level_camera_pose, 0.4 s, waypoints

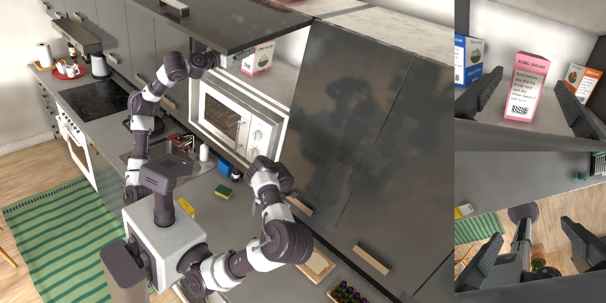R 213 879 705, 0 100 0, 66 0 -75, 104. L 102 463 1235, 75 -14 65, 66 0 -75, 92. Camera 1459, 5 63 78, 100 -9 0
R553720426500600500566500425104 L526616559575486565566500425092

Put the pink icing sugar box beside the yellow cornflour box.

L545616573575486565566500425092
